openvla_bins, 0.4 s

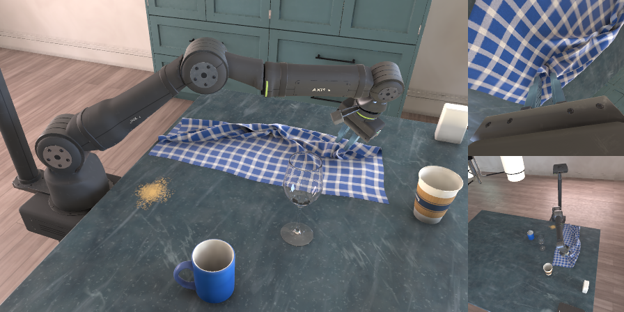R 295 -37 1082, -19 58 80, -64 -69 34, 20. Camera 675, -1 -81 -58

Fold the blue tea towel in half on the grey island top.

133 140 131 159 141 171 36
